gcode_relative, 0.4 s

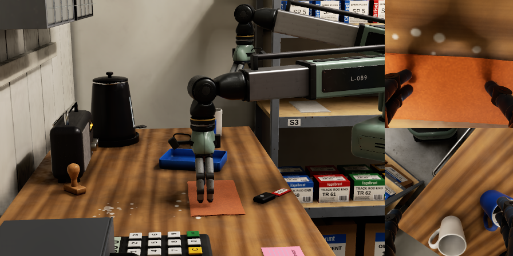R 618 125 1063, 0 0 -100, 0 100 0, 126, tips 0 -75 146, 12 74 147, -12 74 147. L 362 627 907, 0 0 -100, 71 -71 0, 100, tips 0 59 146, 12 -58 147, -12 -58 147. Camera -524 1639 1365, 66 -72 -22, -74 -67 -1

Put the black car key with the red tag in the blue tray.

T2 G91 G1 X-26.7 Y-15.0 Z20.8 A-0.3 B0.4 C8.3 S69.4
T2 M100 (thumb) 0.0 -13.3 0.1
T2 M100 (index) 0.0 19.0 0.1
T2 M100 (middle) 0.0 20.6 0.1
